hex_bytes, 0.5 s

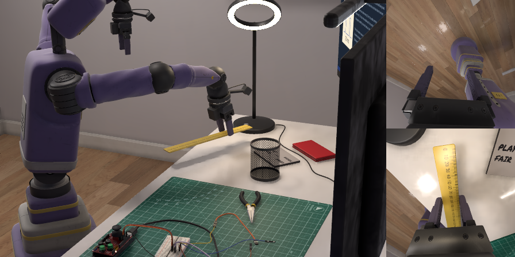R 79 694 1820, 17 98 13, 59 0 -81, 33. L -242 495 2081, 0 100 0, 33 0 -94, 68. Camera 753, -1 35 94, 100 3 0

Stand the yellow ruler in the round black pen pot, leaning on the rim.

82580075D800800801FFF801802800800800801000
